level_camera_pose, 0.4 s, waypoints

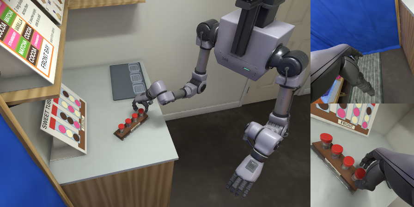R -89 966 940, -3 100 -4, -91 -1 41, 46, tips 15 16 124, 23 77 125, 5 77 125, -11 40 65, -27 38 59. L 354 886 449, 0 100 0, 72 0 69, 96, tips 15 12 123, 26 -105 124, 5 -106 125, -16 -106 122, -40 -102 103. Base. Camera 1040, 0 70 72, 100 0 0
R478742485497600496409499541046t500500500i500500500m500500500r500500500l500500500 L588722362500600500572500569096t500500500i500500500m500500500r500500500l500500500 B500500500

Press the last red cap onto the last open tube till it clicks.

R478732485497600496409499541046t501499500i500501500r500500501l500499501
